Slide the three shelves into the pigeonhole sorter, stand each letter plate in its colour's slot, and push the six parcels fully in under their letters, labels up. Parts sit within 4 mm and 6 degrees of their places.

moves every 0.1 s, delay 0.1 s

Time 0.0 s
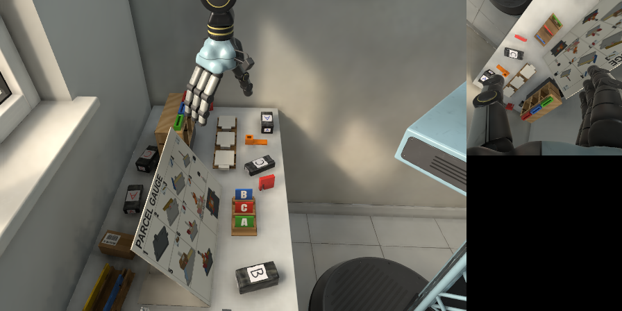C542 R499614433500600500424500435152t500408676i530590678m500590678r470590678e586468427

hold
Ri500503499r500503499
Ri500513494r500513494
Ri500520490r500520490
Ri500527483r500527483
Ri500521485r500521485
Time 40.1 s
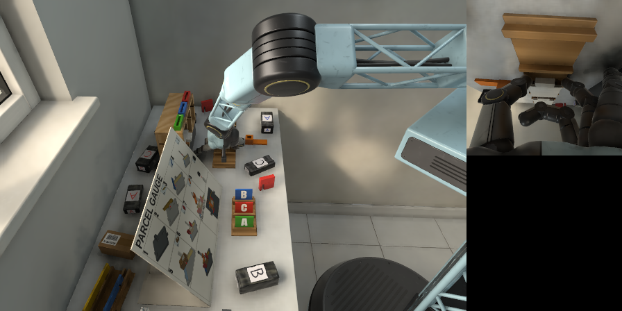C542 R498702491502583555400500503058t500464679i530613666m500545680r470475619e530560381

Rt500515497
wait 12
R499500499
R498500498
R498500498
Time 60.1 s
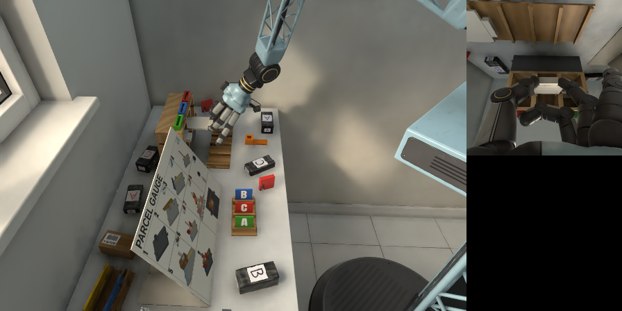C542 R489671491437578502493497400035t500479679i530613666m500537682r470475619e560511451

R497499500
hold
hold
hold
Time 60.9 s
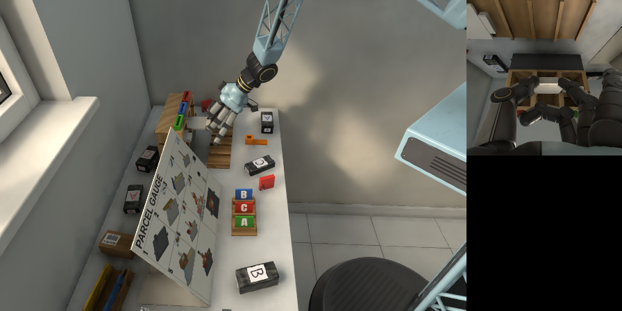C542 R486671491437578502493497400035t500479679i530613666m500537682r470475619e559511451

R492500500
R491500501
R491501501
R491499500
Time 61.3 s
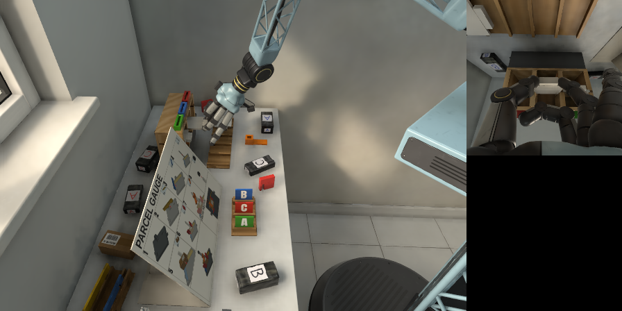C542 R483671491437578502493497400035t500479679i530613666m500537682r470475619e559512451

R492499500
R491499501
R491499501
R492499501
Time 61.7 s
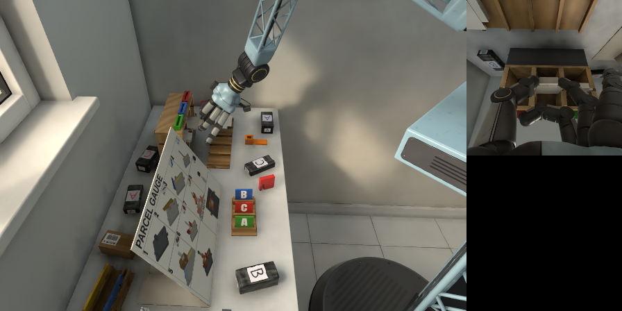C542 R479671491437578502493497400035t500479679i530613666m500537682r470475619e558513451

R492499500
R491500500
R490500500
R491500500
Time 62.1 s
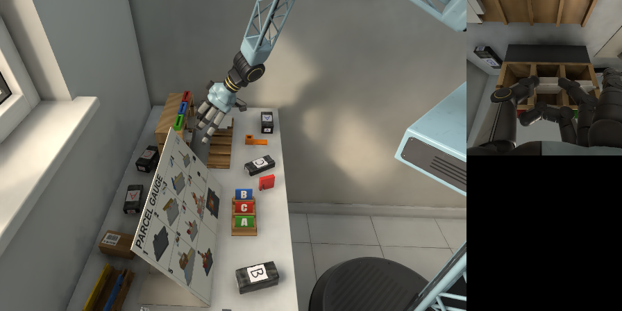C542 R476670491437578502493497400035t500479679i530613666m500537682r470475619e558514451

R491499500
R491498500
R491498500
R492499500
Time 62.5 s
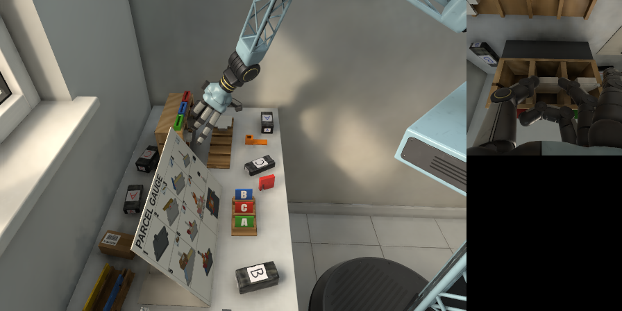C542 R472670491437578502493497400035t500479679i530613666m500537682r470475619e557515451

R494499501
R495499501
hold
R495499500
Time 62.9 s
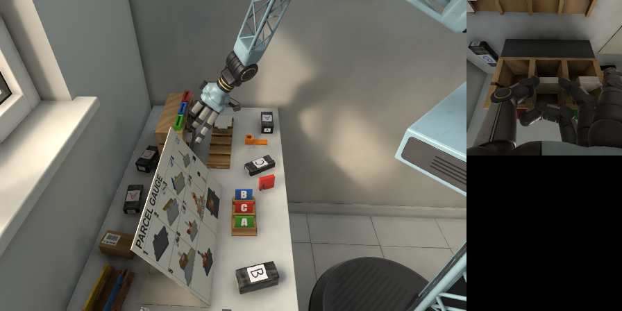C542 R471670492438578503492497400035t500480679i530613666m500538682r470475619e557516452

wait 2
R498499500
R499499500
R500499500
hold
